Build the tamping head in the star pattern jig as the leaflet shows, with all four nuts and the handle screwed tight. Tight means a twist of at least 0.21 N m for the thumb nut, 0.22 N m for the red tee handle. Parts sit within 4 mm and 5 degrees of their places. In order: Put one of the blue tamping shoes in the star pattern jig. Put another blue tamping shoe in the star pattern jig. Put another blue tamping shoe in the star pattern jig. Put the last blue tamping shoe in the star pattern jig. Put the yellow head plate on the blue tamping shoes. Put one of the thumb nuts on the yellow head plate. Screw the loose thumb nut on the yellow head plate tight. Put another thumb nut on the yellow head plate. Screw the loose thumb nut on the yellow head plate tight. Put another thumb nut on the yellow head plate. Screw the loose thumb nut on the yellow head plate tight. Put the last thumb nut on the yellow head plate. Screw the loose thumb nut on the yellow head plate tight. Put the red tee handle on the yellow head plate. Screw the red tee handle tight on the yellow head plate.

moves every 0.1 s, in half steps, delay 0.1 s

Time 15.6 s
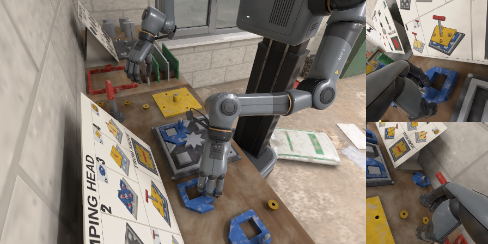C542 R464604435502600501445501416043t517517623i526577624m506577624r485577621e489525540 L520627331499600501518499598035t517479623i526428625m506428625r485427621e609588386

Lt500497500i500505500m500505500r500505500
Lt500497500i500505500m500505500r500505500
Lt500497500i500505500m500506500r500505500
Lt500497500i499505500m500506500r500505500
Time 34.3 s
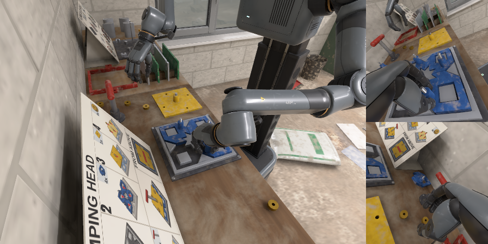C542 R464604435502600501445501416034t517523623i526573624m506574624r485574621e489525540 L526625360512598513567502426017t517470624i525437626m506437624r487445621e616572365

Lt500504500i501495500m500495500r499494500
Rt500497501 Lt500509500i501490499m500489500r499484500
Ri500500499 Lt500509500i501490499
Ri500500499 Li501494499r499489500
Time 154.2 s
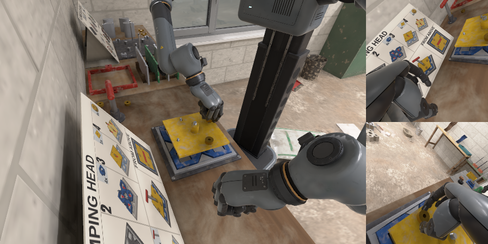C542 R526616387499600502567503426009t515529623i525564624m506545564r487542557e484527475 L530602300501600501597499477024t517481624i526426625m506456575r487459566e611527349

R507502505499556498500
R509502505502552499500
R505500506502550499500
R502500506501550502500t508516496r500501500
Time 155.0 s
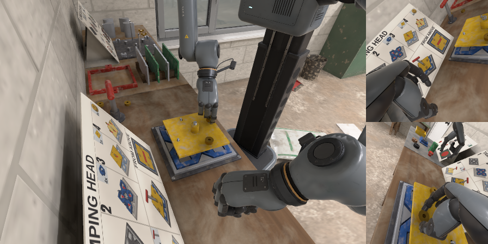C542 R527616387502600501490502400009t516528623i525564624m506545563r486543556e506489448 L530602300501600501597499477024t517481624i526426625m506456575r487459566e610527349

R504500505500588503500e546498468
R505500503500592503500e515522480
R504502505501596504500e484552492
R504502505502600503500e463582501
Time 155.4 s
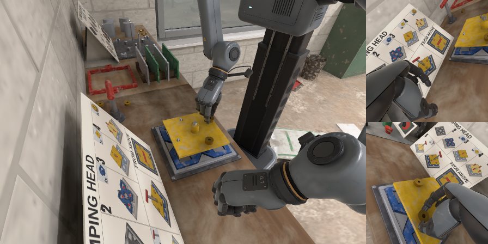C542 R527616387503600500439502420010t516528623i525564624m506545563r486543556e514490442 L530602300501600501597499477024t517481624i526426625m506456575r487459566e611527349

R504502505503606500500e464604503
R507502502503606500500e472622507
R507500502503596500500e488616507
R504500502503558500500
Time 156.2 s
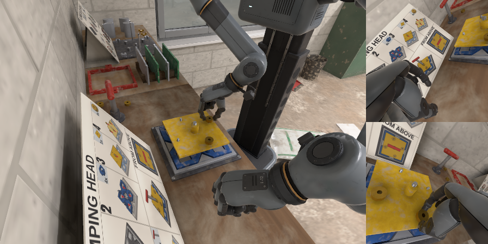C542 R528616387502600499402502521010t518528623i525564625m506545563r486543556e506519444 L530602300501600501597499477024t517481624i526426625m506456575r487459566e610527349

R500500500500482500500t501503499i500497499
R499500498500446500500t500499500i500501500
R496500498500410500500t499499500i500501500
R497500500500394500500t500498500i500501500e465448533
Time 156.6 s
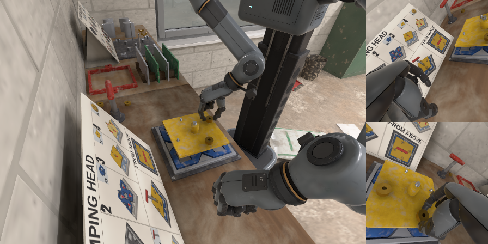C542 R528616387502600499400502501011t518527623i525566625m506545563r486543556e504517445 L530602300501600501597499477024t517481624i526426625m506456575r487459566e610526349

R497500500500392500500t500498500i500502500
R497500500499392498500t500497500i500502500e462454545
R499498498499392498500i500502500
R499500498499392498500i500501500m500499504r500499503e464476551
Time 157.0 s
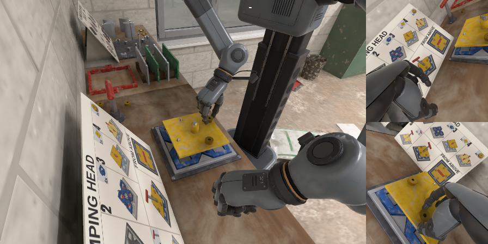C542 R528616387501600501424501435015t518525623i525568625m506545563r486543556e496506453 L530602300501600501597499477024t517481624i526426625m506456575r487459566e611526349

R498500497499390498500t499499500m500500506r500499505
R498500497500392497500t499499500m500500506r500499505
R499500498502392499500i500501500m500500506r500499505
R499500498500392500500m500500505r500499505
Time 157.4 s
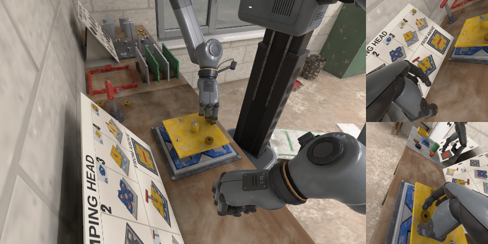C542 R527616387501600501497501400017t517523623i526570625m506544568r487542560e489504463 L530602300501600501597499477024t517481624i526426625m506456575r487459566e611527349

R498500497499392498500m500499505r500499504
R498500497500394497500r500499503
R499500498502394499500
R502498496502392499500
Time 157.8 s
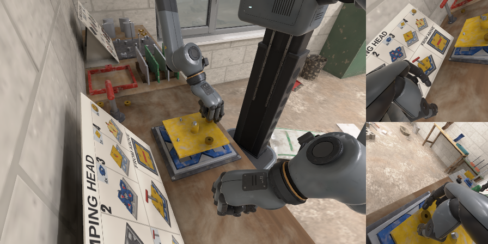C542 R526616387499600501571502430018t517523623i526570625m506544574r487541566e488512464 L530602300501600501597499477024t517481624i526426625m506456575r487459566e611527349

R505498496502392499500
R505498496502392499500
R506498498502392499500
R504498499500392500500e577542436
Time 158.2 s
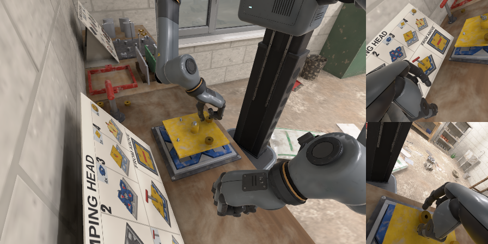C542 R526616387498600500600502505018t517523623i526571625m506544575r487540567e498520451 L530602300501600501597499477024t517481624i526426625m506456575r487459566e611527349

R504500499501394502500
R504500502501392502500e575528453
R506498501501390502500
R504498502501392502500e544504475
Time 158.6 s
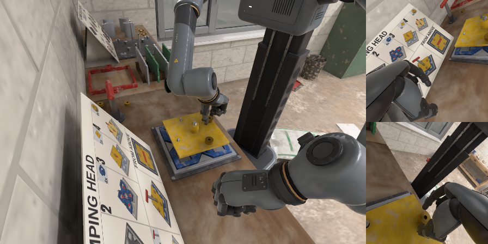C542 R526616386499600499555502583018t517523623i526571625m506544575r487540567e514527439 L530602300501600501597499477024t517481624i526426625m506456575r487459566e611527349

R502498503500400500500e520500489
R503498500500438500500
hold
hold
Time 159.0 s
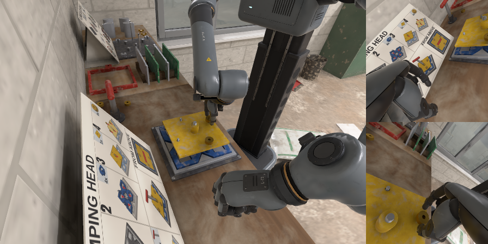C542 R527616386500600499491501600018t517522623i526571625m506544575r487540567e520527436 L530602300501600501597500477024t517481624i526426625m506456575r487459566e611526349

hold
R500500500
hold
R500500500t500505500i499494500
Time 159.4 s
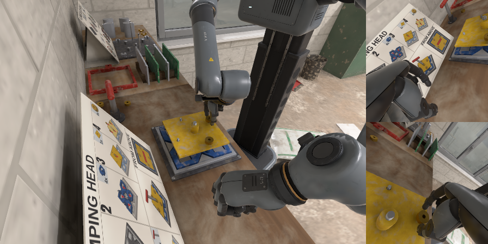C542 R527616386499600499490501599018t517522623i526571625m506544575r487540567e521527436 L530602300501600501597499477024t517481624i526426625m506456575r487459566e611527349

R502500499500506500500t500508500i499492500e500510503
R502500499500514500500t501505499i500495499m500500499e497518505
R500500500500524500500t501510498i499492497m500500497r500500497
R500500500500546500500t502516496i499487495
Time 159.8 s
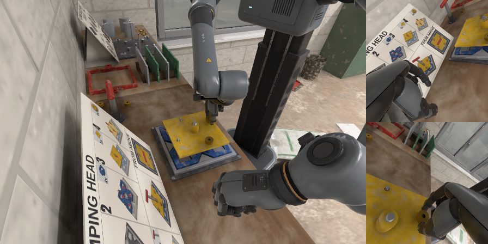C542 R528616385499600499498501600011t517526623i525565625m506544574r487540567e520529437 L530602300501600501597499477024t517481624i526426625m506456575r487459566e611527349

R500500500500578500500t502516495i499486495m500500497r500500497
R499500498500598500500t503518495i499485495m500500497r500500497
R499500498500604500500m500500497r500500497e441524544
R497500500500606500500m500500497r500500497
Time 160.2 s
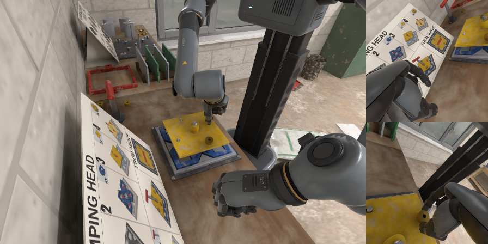C542 R527616385498600500555502583009t515528623i525563624m506544570r487540562e516534440 L530602300501600501597500477024t517481624i526426625m506456575r487459566e611527349

R497500500499606498500m500500497r500500497
R497500500499608498500t506517495m500500497
R497500502499608498500m500500497r500501497
R497500502499606498500
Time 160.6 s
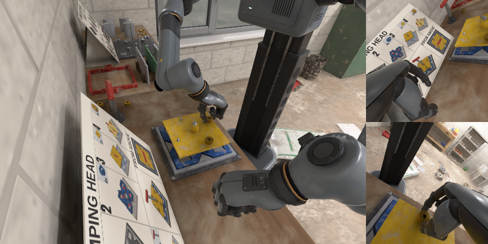C542 R526616386498600501599502517009t514528623i525563624m506544567r487540559e499536454 L530602300501600501597499477024t517481624i526426625m506456575r487459566e611527348

R497500502500606500500m500501498
R497500505500608500500i499485495m500501498r500501499
R498500507497606500500
R499498506497594500500e477416516
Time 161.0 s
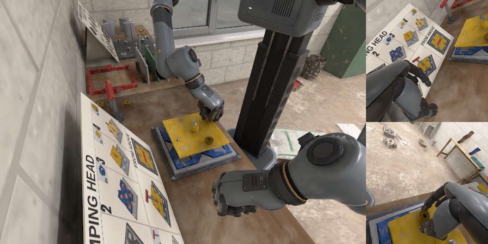C542 R526616387499600503580503440009t514529623i525564624m506545564r487542557e486533472 L530602300501600501597499477024t517481624i526426625m506456575r487459566e611527348

R501500504499574498500
R505500503499558498500
R508500504500552500500
R508500504500552500500t507516496r500501500
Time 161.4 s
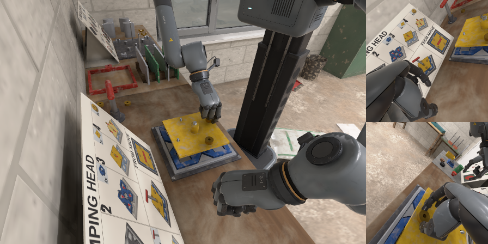C542 R526616387501600502537501407009t514528623i525564624m506545564r487542557e485514470 L530602300501600501597499477024t517481624i526426625m506456575r487459566e611527348

R504498505500550500500
R499498506501550502500e582436433
R499500506500548503500e550470463
R502500506500554503500e540482470
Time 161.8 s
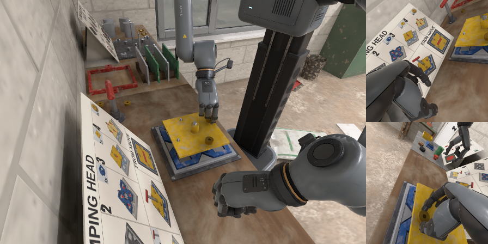C542 R527616387502600502500502400009t515528623i525563624m506545564r486543557e504491450 L530602300501600501597500477024t517481624i526426625m506456575r487459566e611527348

R502500506500570503500e557480462
R504500505500582503500e557488462
R505498503500590503500e530508476
R505500503501594502500e497536490
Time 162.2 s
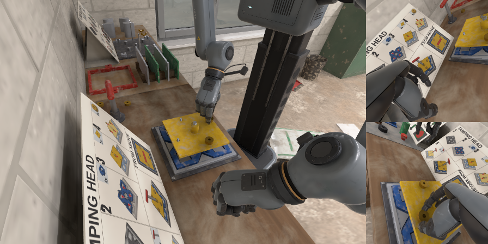C542 R527616387503600500454501411009t516528623i525564624m506545564r486543557e514488443 L530602300501600501597499477024t517481624i526426625m506456575r487459566e610527349

R502500506501600502500e470566498
R504500505501602502500e460594504
R505502503504604502500e468614505
R508500504503606500500e479630509
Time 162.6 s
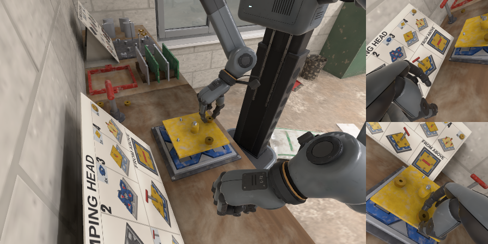C542 R528616387503600498403502475009t516528623i525564624m506545564r486543557e508501443 L530602300501600501597499477024t517481624i526426625m506456575r487459566e610526349

R507500502503578500500e490604510
R504500502503534500500
R504498502501508502500
hold
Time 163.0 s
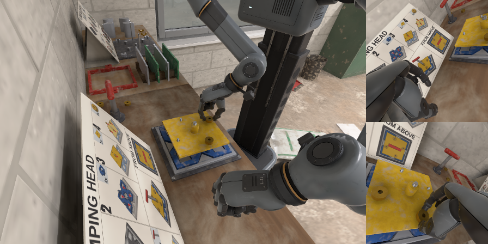C542 R528616386502600499402502521009t517528623i525564624m506545564r486543557e505521444 L530602300501600501597499477024t517481624i526426625m506456575r487459566e611527349

hold
R503500500500496500500t501508498i499492498
R503500500500490500500t499500500i500499500
R500500500500462500500t500499500i500501500
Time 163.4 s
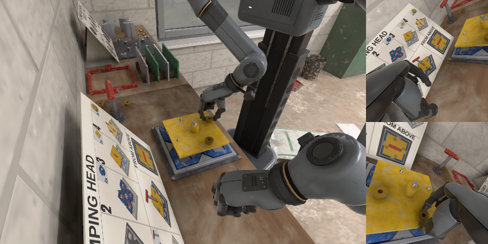C542 R528616387501600499402502519010t518529623i525565625m506545564r486543557e506521444 L530602300501600501597499477024t517481624i526426625m506456575r487459566e611527349

R497500500500422500500t500498500i500501500
R497500500500398500500t500497500i500501500e464450531
R497500500500392500500t500497500i500502500
R497498500499392498500t500497500i500501499e461452544
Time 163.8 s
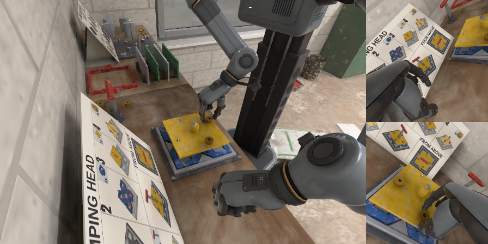C542 R528616387501600500408501460014t517526623i525568625m506545564r486543557e500514448 L530602300501600501597499477024t517481624i526426625m506456575r487459566e611527348

R499498498499392498500t500498500
R499500498499392498500m500499503r500499503e466468550
R498502497499392498500i500501500m500500506r500499505
R496498495500392497500t500499500m500499507r500499505
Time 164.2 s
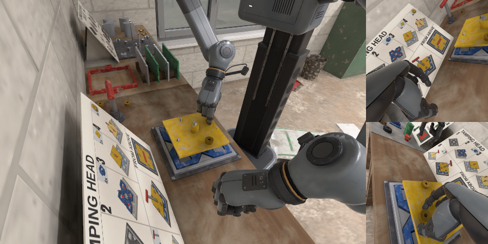C542 R528616387501600501458501409017t517524623i526569624m506544564r486543557e493505458 L530602300501600501597499477024t517481624i526426625m506456575r487459566e610526349

R498500497502392499500m500500506r500499505
R497502500500392500500t499499500m500500505r500499504
R499500498499392498500m500500504r500499504
R499500498500392497500r500499503
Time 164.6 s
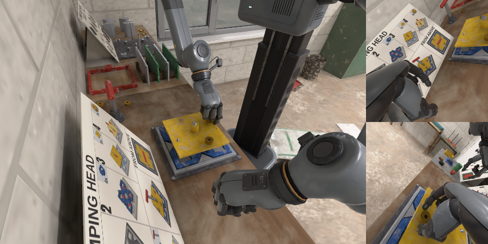C542 R527616387499600502548502412017t517523623i526570624m506544573r487541564e488507465 L530602300501600501597499477024t517481624i526426625m506456575r487459566e611527349

R500500497502392499500e516544469
R502500496502392499500
R502500496502392499500
R503496498502392499500
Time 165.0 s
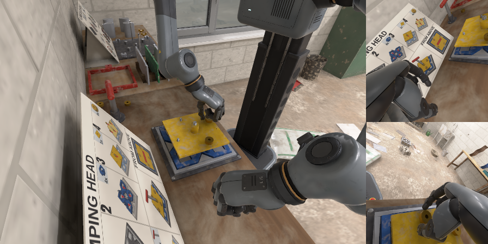C542 R526616387498600501597502476017t517523623i526570624m506544574r487540567e491516460 L530602300501600501597499477024t517481624i526426625m506456575r487459566e611527348

R504498499502392499500
R504498499500392500500
R504500499500392500500e582540443
R504500499501392502500
